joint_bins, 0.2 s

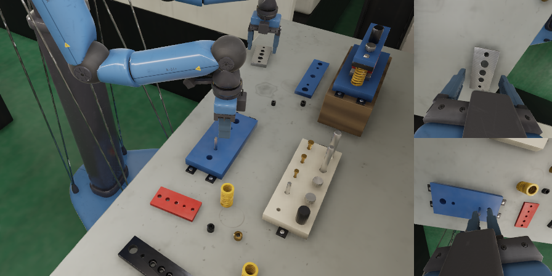R joints -15 5 103 0 -107 -3, 448 -119 120, 1 0 -100, 29 -96 0, 20. L joints 29 0 95 0 -94 -111, 389 387 44, 0 0 -100, -99 -14 0, 78. Torso joints 799. Base. Camera 672 -742 789, -28 63 -73, 91 41 0

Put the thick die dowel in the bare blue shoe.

139 150 99 128 136 107 70 128 127 129 128 128 128 212 128 128 128 128
